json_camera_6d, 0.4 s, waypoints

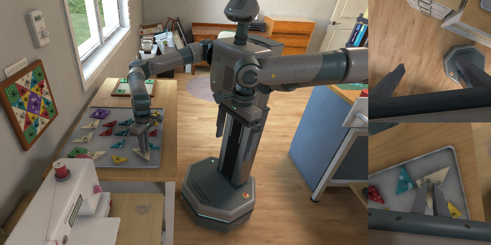R -190 129 1062, -5 83 56, -43 49 -76, 14. L 163 76 753, -5 83 56, -51 -50 70, 128. Base. Camera 1594, 5 -83 -56
{"right": {"position": [-0.190, 0.129, 1.062], "rotation": [0.899, 0.282, -0.334, -0.434, 0.487, -0.758], "gripper": 0.014}, "left": {"position": [0.163, 0.076, 0.753], "rotation": [-0.858, 0.256, -0.446, -0.512, -0.502, 0.697], "gripper": 0.128}, "base": [0.000, 0.000, 0.000]}

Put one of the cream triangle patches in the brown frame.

{"right": {"position": [-0.205, 0.072, 1.080], "rotation": [0.876, 0.307, -0.372, -0.480, 0.472, -0.740], "gripper": 0.007}, "left": {"position": [0.163, 0.076, 0.753], "rotation": [-0.858, 0.254, -0.447, -0.512, -0.502, 0.697], "gripper": 0.128}, "base": [0.000, 0.000, 0.000]}
